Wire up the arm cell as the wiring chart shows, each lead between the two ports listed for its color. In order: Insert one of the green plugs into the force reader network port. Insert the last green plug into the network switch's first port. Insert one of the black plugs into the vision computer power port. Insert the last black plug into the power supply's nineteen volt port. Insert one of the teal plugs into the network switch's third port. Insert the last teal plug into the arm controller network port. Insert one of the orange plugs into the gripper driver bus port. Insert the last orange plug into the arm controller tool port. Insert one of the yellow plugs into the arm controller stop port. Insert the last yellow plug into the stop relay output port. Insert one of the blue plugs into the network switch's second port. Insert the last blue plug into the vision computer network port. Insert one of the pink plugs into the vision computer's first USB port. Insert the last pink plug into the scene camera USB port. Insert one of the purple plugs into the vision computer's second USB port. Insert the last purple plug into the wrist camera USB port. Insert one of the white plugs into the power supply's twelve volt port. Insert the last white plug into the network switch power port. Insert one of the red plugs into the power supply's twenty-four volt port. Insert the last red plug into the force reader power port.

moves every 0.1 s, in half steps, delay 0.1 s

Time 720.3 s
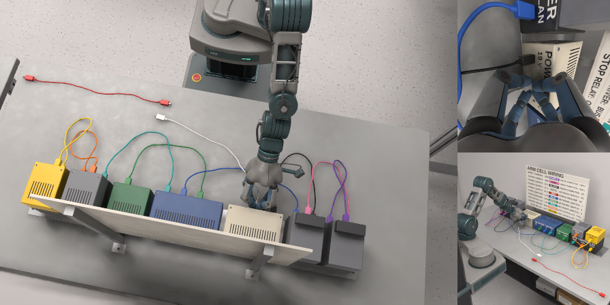C570 R521796311485572432420450466010t500480655i509500650m500509650r481500655e535696404

R498500501t500511494i489500493m500489493r518500490
Rt500499500i499500500m500499500r499500500
R500500500t500498500i502500500m500502500r498500500
Rt500497500i504500500m500504500r496500500
R499502503t500497500
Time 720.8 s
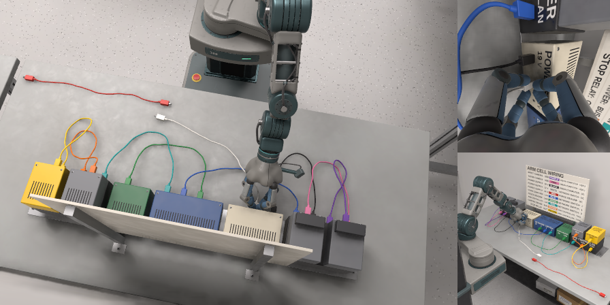C570 R521795311484572432420450466016t500477655i511500651m500512651r477500656e535696404

R502500506
R504500512
R504496519500502500500t500501500
R501484526500510500500i502500501m500502501
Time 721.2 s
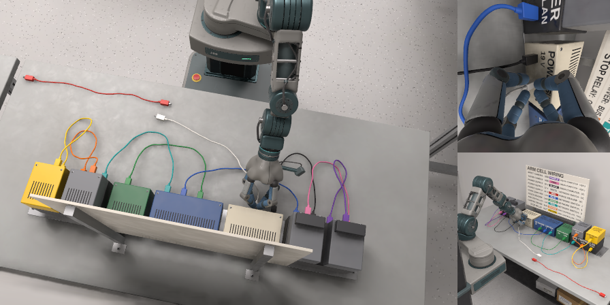C570 R522795314484572432420451466020t500475655i513500651m500514651r476500655e535695406

R499474534500518500500t500498501i509500504m500509504r498500501
R496468544500524500500t500496502i512500505m500512505r496500502
R488468552500532500500i512500505m500511505r496500502
R477472558498536501500t500497501i508500503m500508503r497500501
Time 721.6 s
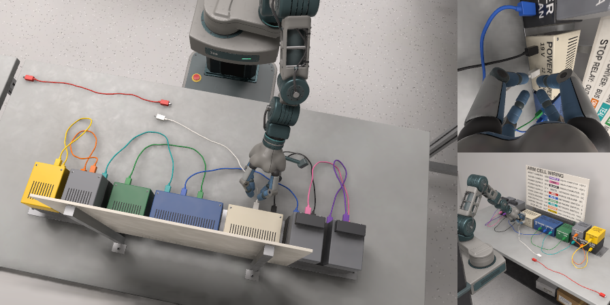C570 R520789323473572436415451480033t500472657i524500655m500524656r473500657e540691415

R469480558498538501500i505500502m500505502r498500501
R459486557501538502500i503500501
R452490557501538502500r499500500
R448492558499540503500m500501500r499500500
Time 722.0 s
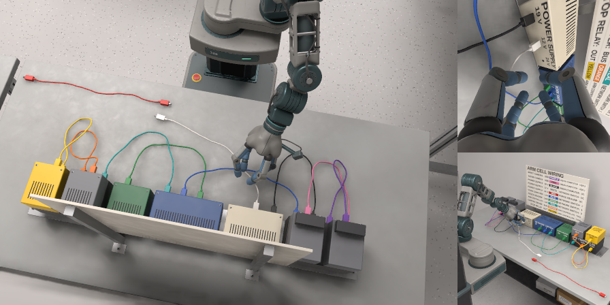C570 R511786336456571445413451505039t500471657i528500657m500528657r471500658e543688421

R443494559501540502500m500501500e503504515
R436496559501538502500
R432498559498538501500
R429500559498538501500
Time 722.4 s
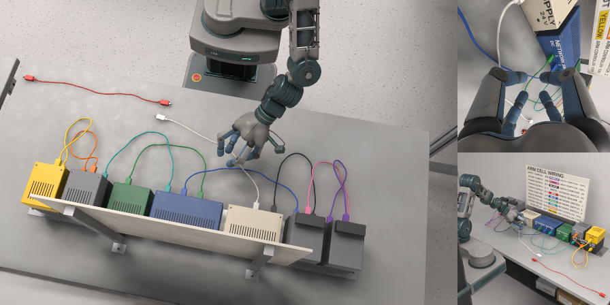C570 R498785350442571459418450529040t500471657i529500657m500529657r471500658e542688423

R429500559501538502500
R428500557501538502500
R430502553501538502500
R434504553501538502500
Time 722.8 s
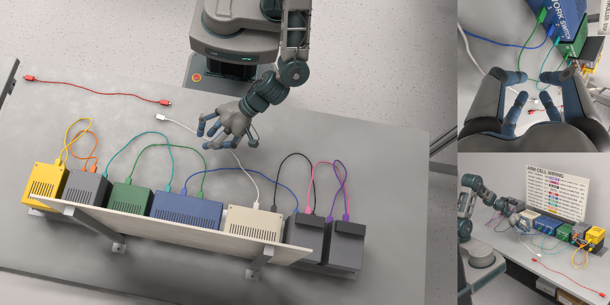C570 R482785362433570477430450551040t500471657i529500657m500529657r471500658e538688422

R438504550501538502500
R441504548498538501500
R443506544498538501500
R445512543501538502500
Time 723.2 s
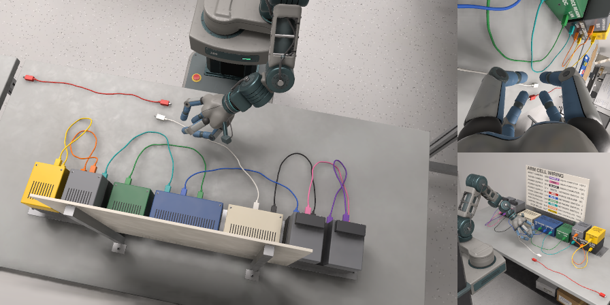C570 R469786374429570497448450569040t500471657i529500657m500529657r471500658e533690417

R448518541501538502500
R450524537501534502500
R454528529500530500500
R462532522500524500500
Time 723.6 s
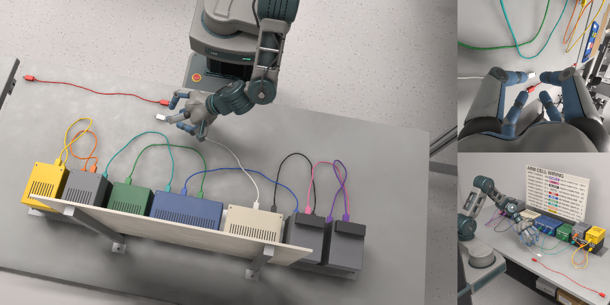C570 R458791382430569516467449580040t500471657i529500657m500529657r471500658e526694408

R469532514500518500500e474532469
R481522508
R495508503500502500500
hold
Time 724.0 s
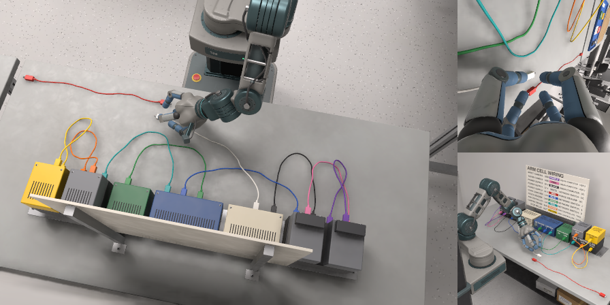C570 R454795384431569522474449582040t500471657i529500657m500529657r471500658e523698404

hold
R490504502
R479508505
R473516507
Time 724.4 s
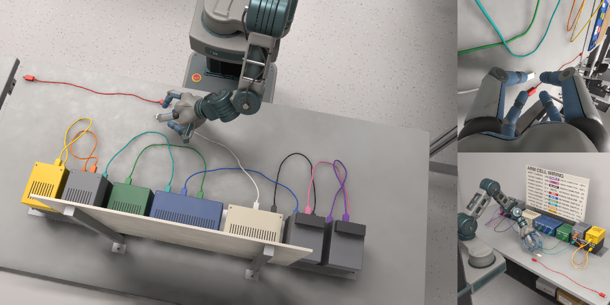C570 R452796385431569522474449582040t500471657i529500657m500529657r471500658e521698404

R471520508
R476522507
R480522506
R488518504
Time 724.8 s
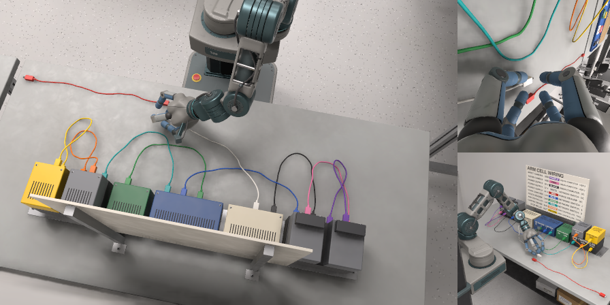C570 R446801386431569522474449582040t500471657i529500657m500529657r471500658e517701402

R494514502
hold
hold
Rt500504500i496500500m500495500r504500500
hold
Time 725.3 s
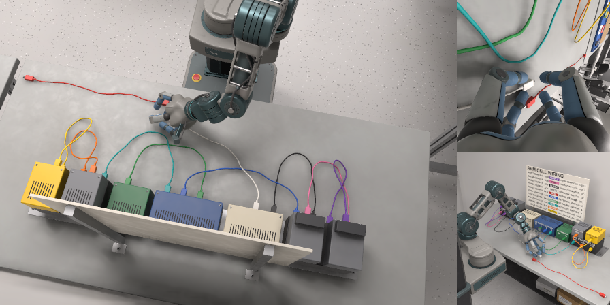C570 R446802386431569522474449582039t500471657i529500657m500529657r471500657e516702401

Rt500504500i495500500m500495500r504500500
Rt500504500i495500500m500495500r505500500
Rt500504500i495500500m500496500
Rt500504498i493500497m500493497r507500497
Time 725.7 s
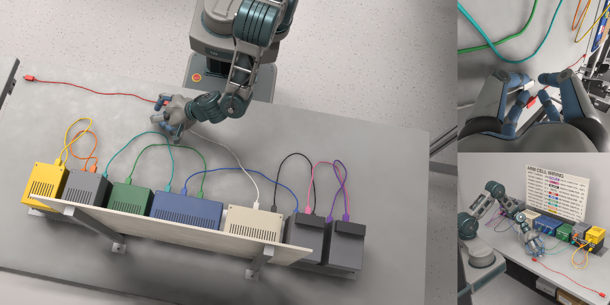C570 R446803386431569521474449582027t500476657i523500657m500523657r476500657e516702401

Rt500513493i480500489m500479489r521500489
Rt500521488i469500480m500468479r533500479
Rt500522487i472500480m500471479r534500477
Rt500522487m500478483r534500476
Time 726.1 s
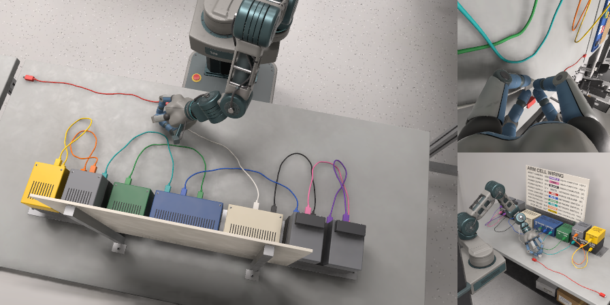C570 R446803386431569521474449582010t500480655i509500651m500509651r480500656e516702401

Ri478500484r534500477
Rt500521488
hold
R500498500
R500486500500494500500
R502472499500486500500
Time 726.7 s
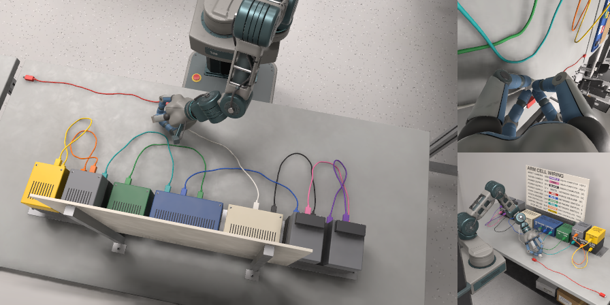C570 R445801386431569520473449581009t500480655i509500651m500508651r480500656e516701402

R507462493500478500500
R513456486500472500500
R520456479500468500500
R525462473500464500500
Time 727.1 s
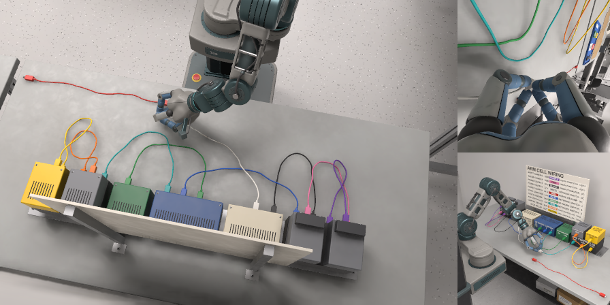C570 R448793383428569506457449574009t500480655i509500651m500508651r480500656e521693411

R530470467500462500500
R535476463499462498500
R541480457499462498500
R544484455500462500500
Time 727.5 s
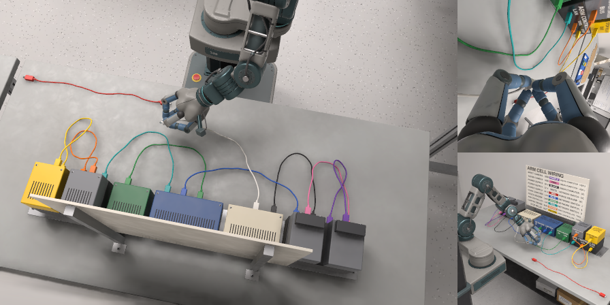C570 R456787374430570485437449559009t500480655i509500651m500508651r480500656e525687420

R548488450500462500500
R550490449500462500500
R553494446500462500500e513498523
R553498444502462499500
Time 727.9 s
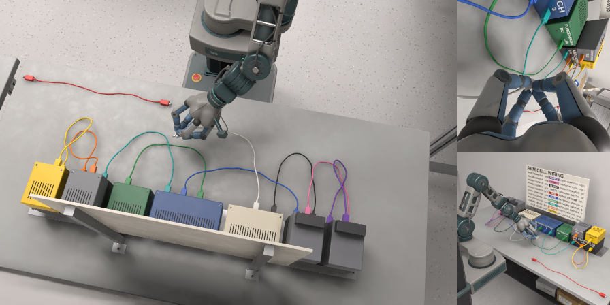C570 R467785363437570466423449539009t500480655i509500651m500508651r480500656e529686425

R553502444501462497500
R552506442499460498500
R550512446500460500500
R548514447500462500500
